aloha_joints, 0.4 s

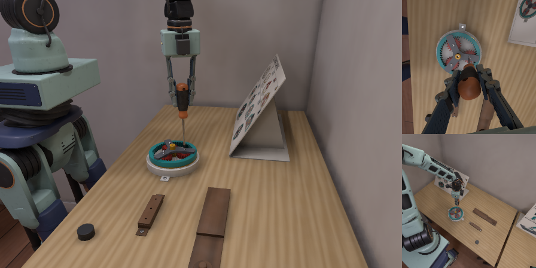R joints -59 34 -58 127 44 43 37, 398 67 215, 0 1 -100, 91 41 0, 31. Torso joints 451. Base. Camera 600 -701 466, -17 89 -42, 98 19 -1
[-1.036, 0.587, -1.015, 2.217, 0.772, 0.750, 0.639, 0.23, 0.451, 0.000, 0.000, 0.000]

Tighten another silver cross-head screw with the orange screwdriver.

[-1.146, 0.735, -1.184, 2.213, 0.956, 0.868, 1.367, 0.15, 0.450, 0.000, 0.000, 0.000]
